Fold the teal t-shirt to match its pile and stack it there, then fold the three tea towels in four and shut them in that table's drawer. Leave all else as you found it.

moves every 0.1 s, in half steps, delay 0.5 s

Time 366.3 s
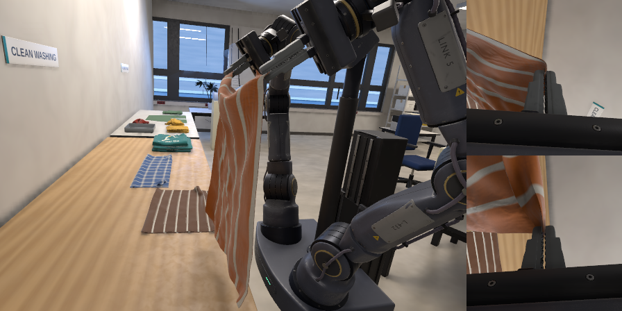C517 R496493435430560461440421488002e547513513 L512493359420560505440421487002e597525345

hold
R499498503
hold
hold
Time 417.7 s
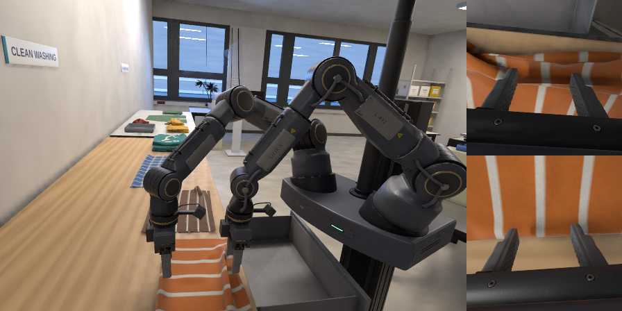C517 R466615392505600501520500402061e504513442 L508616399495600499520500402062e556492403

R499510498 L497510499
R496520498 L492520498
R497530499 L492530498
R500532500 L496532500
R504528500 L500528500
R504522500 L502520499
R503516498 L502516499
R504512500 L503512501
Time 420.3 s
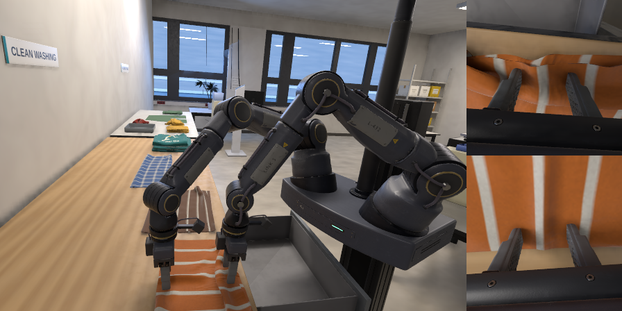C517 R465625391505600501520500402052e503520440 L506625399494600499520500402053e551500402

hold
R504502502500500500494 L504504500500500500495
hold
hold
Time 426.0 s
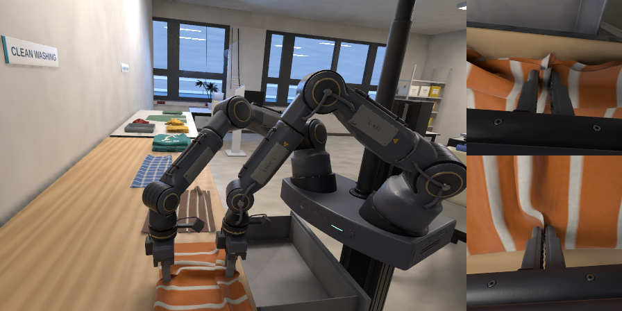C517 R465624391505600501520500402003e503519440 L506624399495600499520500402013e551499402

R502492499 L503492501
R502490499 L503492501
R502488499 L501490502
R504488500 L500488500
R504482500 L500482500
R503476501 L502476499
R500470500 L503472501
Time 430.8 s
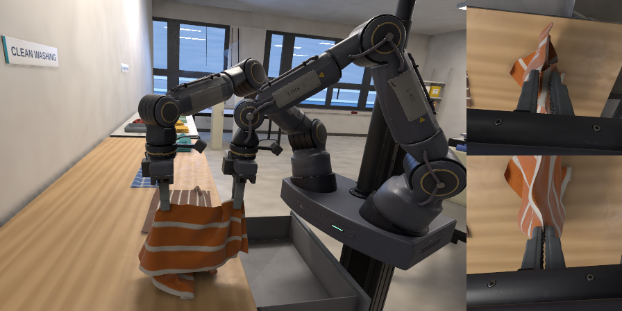C517 R465573391505600501520500402003e511494448 L507573399495600499520500402012e576471401

R503496501499500510500 L494532499496500524500
R502496499498500511500 L493532500495500522500
R502498499498500508500 L492530498495500522500
R501498502498500508500 L491530496496500524500
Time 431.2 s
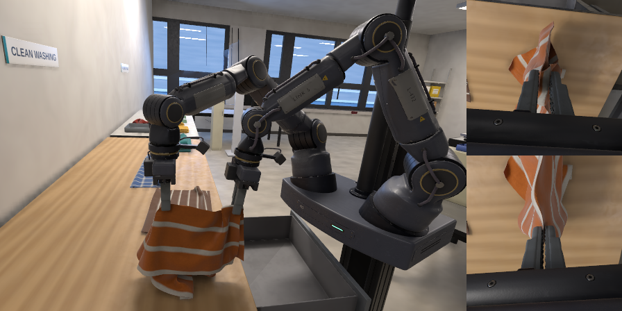C517 R465573391501600500521500402003e512491449 L507578399485599497520500402012e577470403

R503498501498500508500 L488532496496500524500
R503496501499500510500 L487530499495500522500
R503498501499500510500 L487530499495500522500
R502496499496500509500 L486530497495500522500
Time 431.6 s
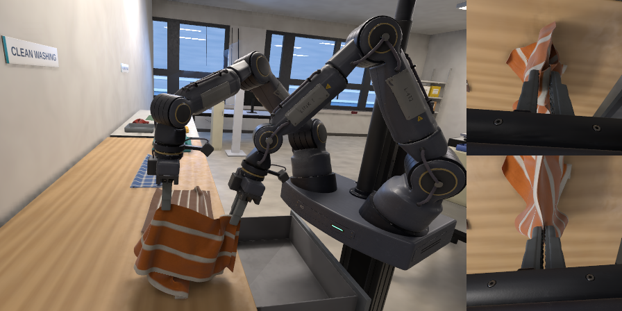C517 R465573391494600499520500402003e514488450 L506585399469595494520500402012e577471406

R502498499496500509500 L485528495496500524500
R500498500499500510500 L483526496496500524500
R503498501499500510500 L481524496495500522500
R503496501498500508500 L482524495495500522500
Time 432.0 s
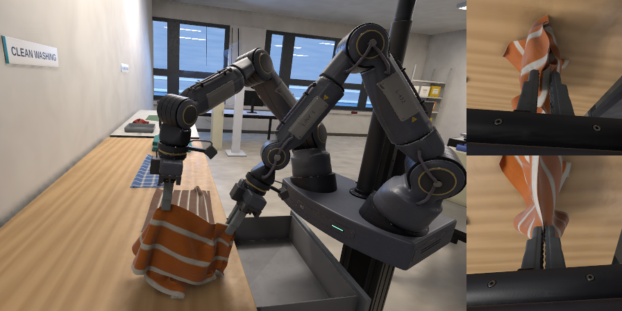C517 R465573391488599498520500402003e516486451 L503592398454588491520500402012e573474411

R501496502499500506500 L485518495496502517500
R502498499500500504500 L491512496498500511500
R503498498499500503500 L496506498499500506500
L500500500499500503500
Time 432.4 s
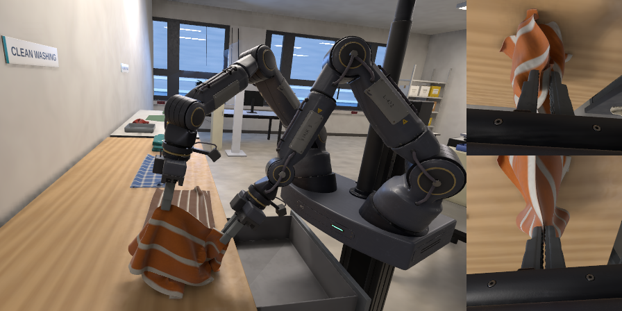C517 R465573391481598496520500402003e519483451 L499598398439578488520500402012e566483418

hold
hold
hold
hold
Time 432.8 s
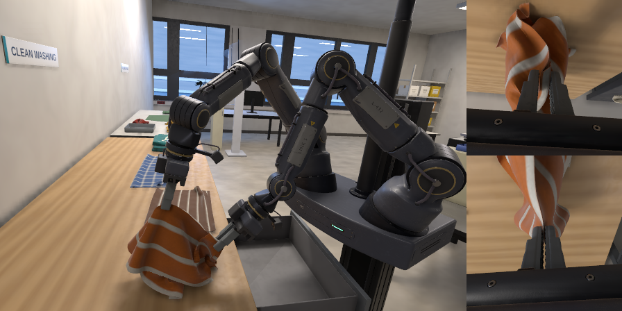C517 R465572391477597495520500402003e520482451 L496602397432572486520500402012e563488421

R503498501
R503494501 L503496501
R503486501499500503500 L500488500499500503500
R503474501500500504500 L499478498499500506500
R501464502499500506500 L497470499498500508500
R501458502500500507500 L494470499498500508500
R501462502500500507500 L490474499499500510500
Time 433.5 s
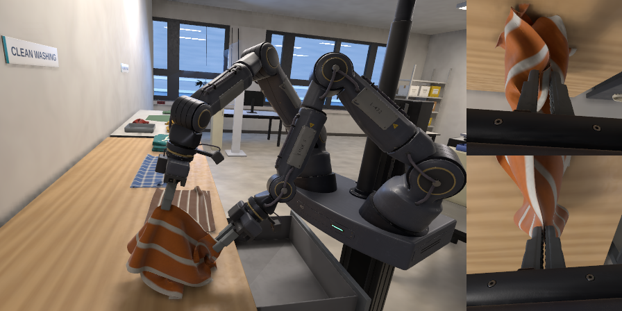C517 R465572391477597495520500402003e520482451 L495602397431571486520500402012e563488422

R502466499498500508500 L487482499499500513500
R502470499496500509500 L486488497496500517500
R503472501498500511500 L483490496495500518500
R503474501499500510500 L481490496496500517500
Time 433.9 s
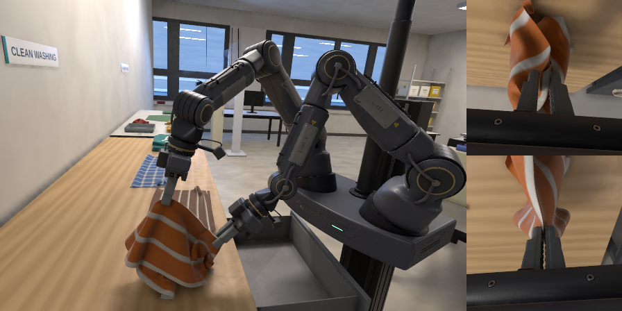C517 R465568391474597494520500402003e522479452 L495599396429568485520500402012e564487422

R502476499499500510500 L479492497497500518500
R502478499498500511500e508492509 L477494493496500519500
R503480501498500511500 L478496495496500517500
R501486502 L482496497497500514500
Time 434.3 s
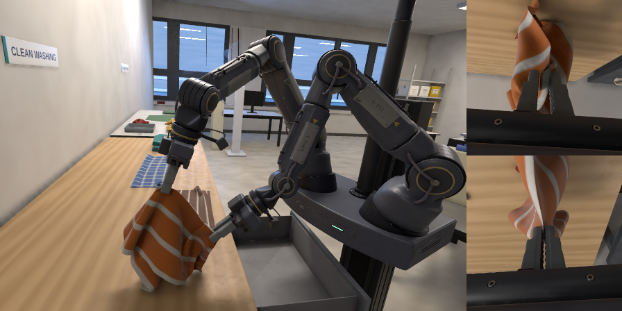C517 R464561391469595493520500402003e525476454 L492595396423562484520500402012e565487424

R502490499500500504500 L489496498
hold
L502498499501500502500
hold
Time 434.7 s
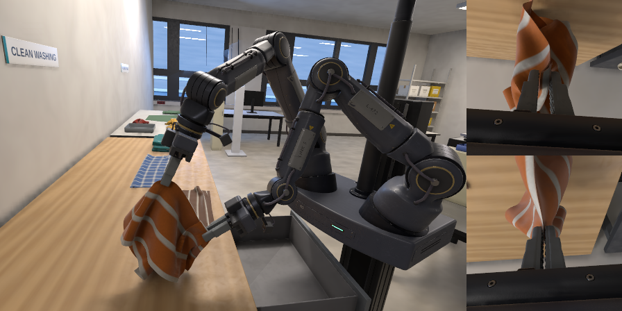C517 R464556391462592492520500402003e528473456 L487593395416551483520500402012e562492427

hold
hold
hold
hold
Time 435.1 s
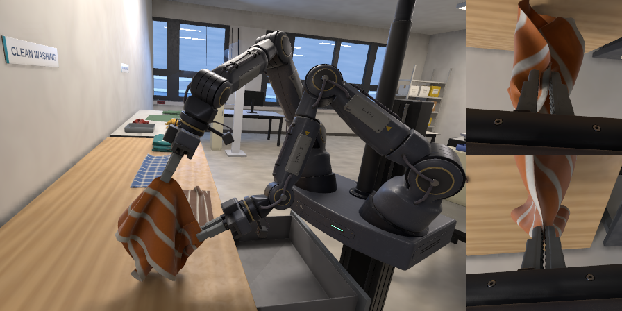C517 R464555391459591492520500402003e529472456 L484593395413546482520500402012e560496428

hold
hold
hold
hold
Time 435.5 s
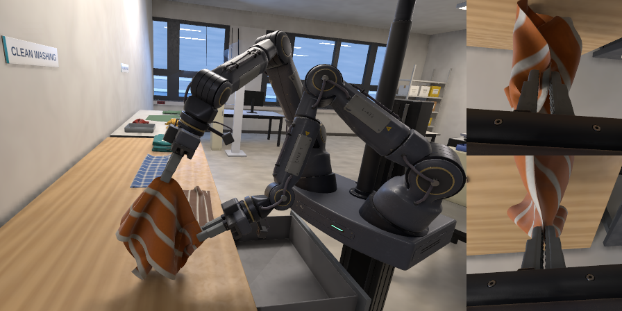C517 R464555391459591492520500402003e529472456 L484593395413545482520500402012e560496428

hold
hold
hold
hold
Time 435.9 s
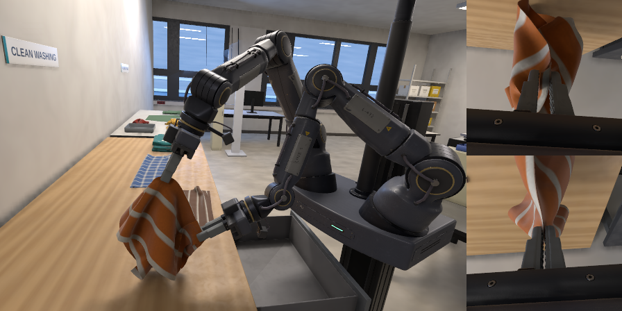C517 R464555391459591492520500402003e529472456 L484593395413545482520500402012e560496428

hold
hold
hold
L502498499500500500524
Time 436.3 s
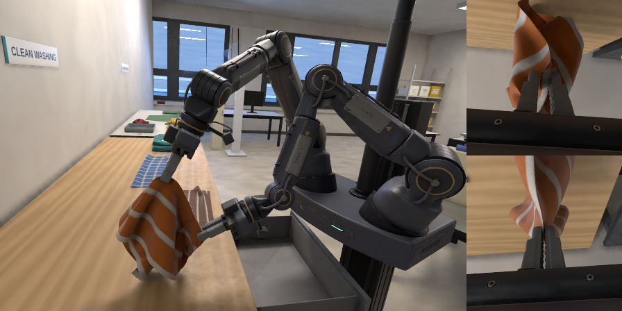C517 R464555391459591492520500402003e529472456 L484593395413545482520500402012e560496428

hold
hold
hold
hold
hold
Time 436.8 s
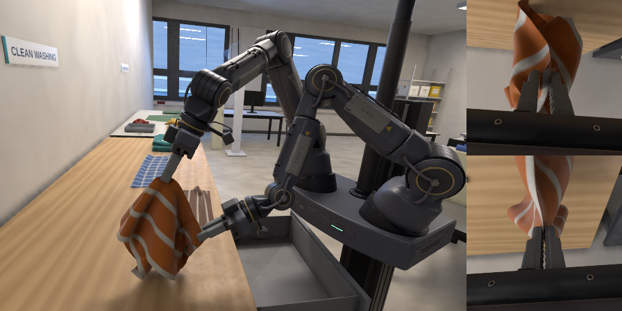C517 R464555391459591492520500402003e529472456 L484593395413545482520500402012e560496428

L503498501
L519490504
L541480509498500501504
L560470512
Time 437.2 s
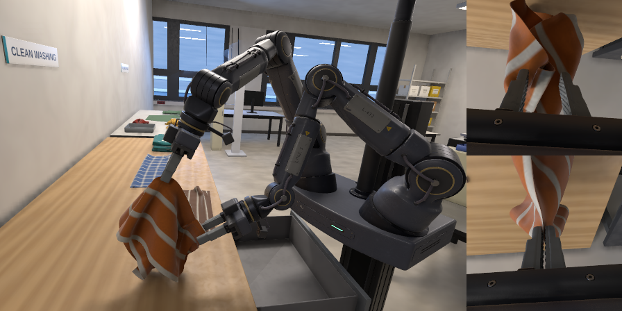C517 R464555391459591492520500402003e529472456 L484593395413546482520500402036e560496428

R504498500 L564464511498502497500
L553464504495506489500
R504500500 L536468494492510479500
L526470481489514476500
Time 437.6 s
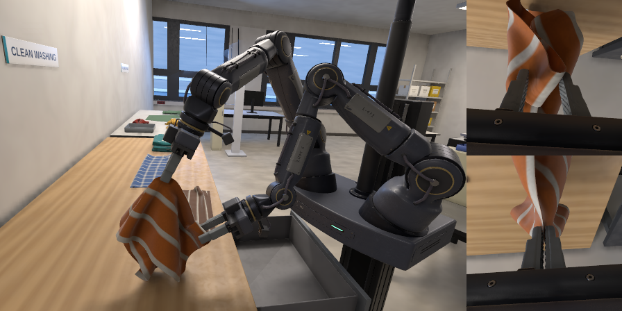C517 R464555391459591492520500402003e529472456 L486592395413545482520500402036e561495428

R503500501 L522470472490514473500
R503500501 L524474463490514473500
R506502501 L524474459487514473500
R506502501 L522478453487514473500
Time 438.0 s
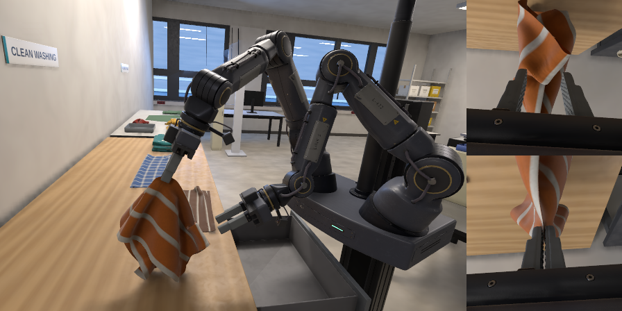C517 R464555391459591492520500402003e529472456 L498585396416551484516495401040e571483428

R504502500 L519480452488514474500
L517484452488514474500
R504502500 L516490454490514473500
R504502502 L514492455491516475500
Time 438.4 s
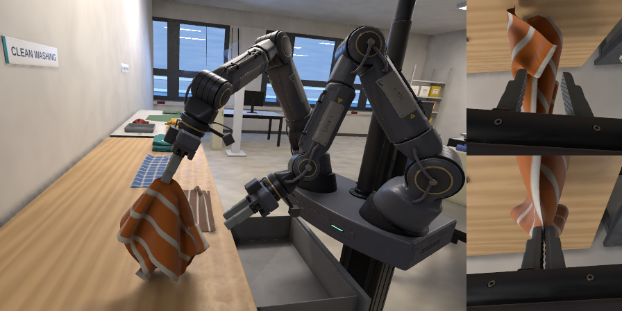C517 R465555391459591492520500402003e529472456 L503579389425565487504486401040e579471415

R506504501 L514494458490518478500
R506506501501500497500 L510496460490522480500
R508508502 L505498463491524482500
R510510505500500496500 L502498463494524483500
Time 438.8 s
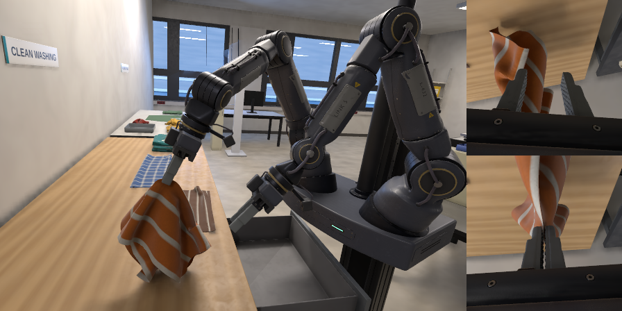C517 R465556391459591492520500402003e529472456 L506576380438577489490478403040e585466398

R513512506500500496500 L501498464494526483500
R515514505501500494500 L499498465494526483500
R517518504 L497498466494526483500
R520520506502500496500 L495500465494526483500
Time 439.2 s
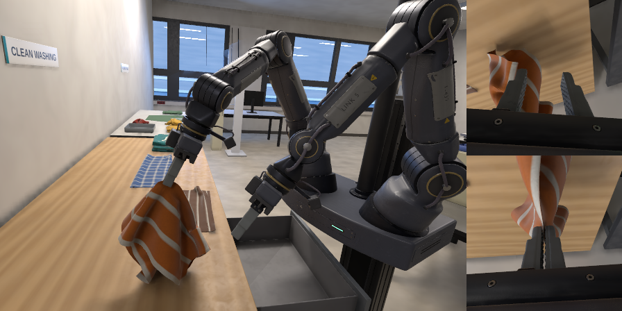C517 R466557391460591492520500402003e529473456 L508576372447584491475475407040e588465384

R521520508501498494500 L493500467494526483500
R521522508 L488500467494526483500
R524524508500500496500 L485498465492526484500
R526524507 L483498466492526484500
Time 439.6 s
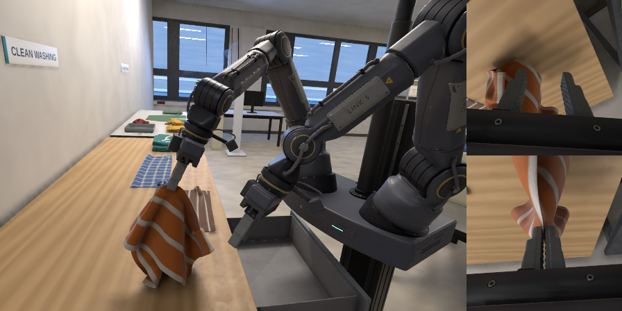C517 R468561392463592492520500402003e529473456 L507575363459591496453475416040e591470365

R526524507501500494500 L482496464492526484500
R526526507 L482498464494524483500
R529530508501500494500 L480500468494524483500
R524524508 L484500475493520485500
